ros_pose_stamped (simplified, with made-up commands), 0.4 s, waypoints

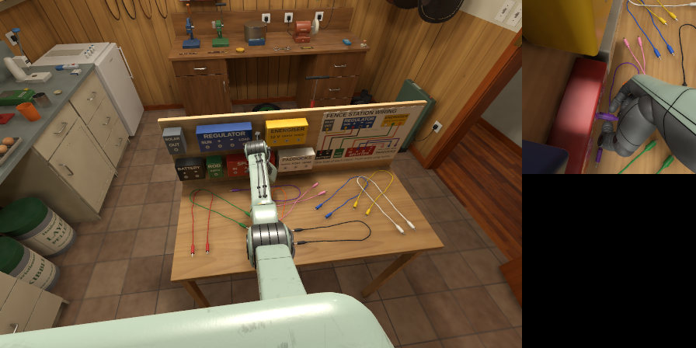R 101 761 100, -44 44 -78, 83 -13 -54, 11, tips 22 35 129, 23 78 131, 8 52 91, -13 48 79. Base. Head 83 48. Camera 39 79 873, 8 66 -74, 99 -12 0
pose: {position: {x: 0.1007, y: 0.7612, z: 0.0996}, orientation: {x: -0.751, y: -0.572, z: 0.045, w: 0.326}}
gripper: {position: 0.0106}
thumb: {thumb_x: 0.0223, thumb_y: 0.0352, thumb_z: 0.1287}
index: {index_x: 0.0233, index_y: 0.0776, index_z: 0.1307}
middle: {middle_x: 0.0079, middle_y: 0.0522, middle_z: 0.0906}
ring: {ring_x: -0.0133, ring_y: 0.0483, ring_z: 0.0794}
base: {forward: 0.0000, left: 0.0000, turn_left: 0.000}
head: {pan: 1.452, tilt: 0.839}

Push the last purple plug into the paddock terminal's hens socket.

pose: {position: {x: 0.1091, y: 0.7212, z: 0.1178}, orientation: {x: -0.738, y: -0.589, z: 0.045, w: 0.326}}
gripper: {position: 0.0104}
thumb: {thumb_x: 0.0220, thumb_y: 0.0344, thumb_z: 0.1285}
index: {index_x: 0.0232, index_y: 0.0773, index_z: 0.1306}
middle: {middle_x: 0.0081, middle_y: 0.0525, middle_z: 0.0902}
ring: {ring_x: -0.0134, ring_y: 0.0483, ring_z: 0.0796}
